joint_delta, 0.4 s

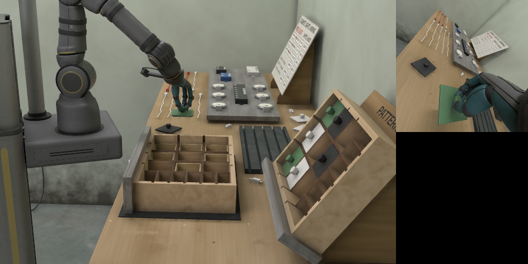R joints 21 -6 -8 137 54 43 -104, 378 -54 131, 4 1 -100, 81 58 4, 9, tips 14 28 104, 19 51 105, 3 49 105. Torso joints 529. Base. Camera -85 -1601 593, 30 90 -32, 95 -31 1

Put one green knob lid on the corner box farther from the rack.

R576495410500447585416491t502517494i499488496m500495498
